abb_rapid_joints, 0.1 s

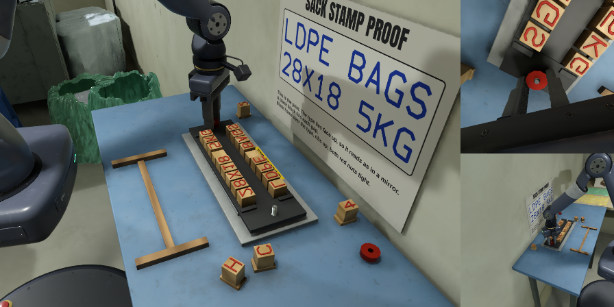R joints -19 42 93 0 46 50, 473 146 47, 0 0 -100, -52 -86 0, 28. Torso joints 480. Camera 387 -552 460, 15 80 -59, 98 -18 -1
MoveAbsJ [-19.3,41.6,93.0,0.1,45.5,50.3], vmax, fine, tool0;
g_MoveTo 28.0;
Set_torso [480.0];

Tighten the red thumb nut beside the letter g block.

MoveAbsJ [-19.2,41.6,92.9,0.1,45.5,51.3], vmax, fine, tool0;
g_MoveTo 15.7;
